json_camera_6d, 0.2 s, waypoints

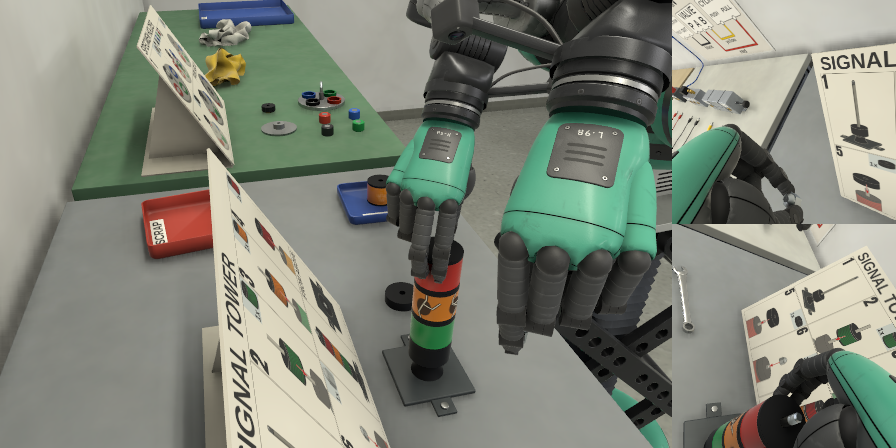R 110 32 589, 1 85 53, -41 49 -77, 44, tips 15 17 124, 24 75 125, 6 76 125, -10 41 64, -21 40 58. L 119 66 359, 0 85 52, 43 -47 77, 2, tips 15 -35 124, 16 -58 125, 6 -45 63, -10 -43 56, -22 -42 51. Base. Camera 518, -1 -85 -53
{"right": {"position": [0.110, 0.032, 0.589], "rotation": [0.911, 0.210, -0.355, -0.412, 0.487, -0.770], "gripper": 0.044, "thumb": [0.015, 0.017, 0.124], "index": [0.024, 0.075, 0.125], "middle": [0.006, 0.076, 0.125], "ring": [-0.010, 0.041, 0.064], "little": [-0.021, 0.040, 0.058]}, "left": {"position": [0.119, 0.066, 0.359], "rotation": [-0.902, -0.225, 0.368, 0.432, -0.473, 0.768], "gripper": 0.002, "thumb": [0.015, -0.035, 0.124], "index": [0.016, -0.058, 0.125], "middle": [0.006, -0.045, 0.063], "ring": [-0.010, -0.043, 0.056], "little": [-0.022, -0.042, 0.051]}, "base": [0.000, 0.000, 0.000]}

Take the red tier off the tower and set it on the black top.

{"right": {"position": [0.110, 0.022, 0.583], "rotation": [0.911, 0.210, -0.355, -0.412, 0.487, -0.770], "gripper": 0.029, "thumb": [0.016, 0.031, 0.122], "index": [0.023, 0.067, 0.124], "middle": [0.006, 0.068, 0.124], "ring": [-0.010, 0.041, 0.061], "little": [-0.020, 0.040, 0.056]}, "left": {"position": [0.119, 0.066, 0.359], "rotation": [-0.902, -0.225, 0.368, 0.432, -0.473, 0.768], "gripper": 0.000, "thumb": [0.016, -0.046, 0.120], "index": [0.017, -0.048, 0.122], "middle": [0.006, -0.045, 0.063], "ring": [-0.011, -0.042, 0.056], "little": [-0.021, -0.041, 0.051]}, "base": [0.000, 0.000, 0.000]}
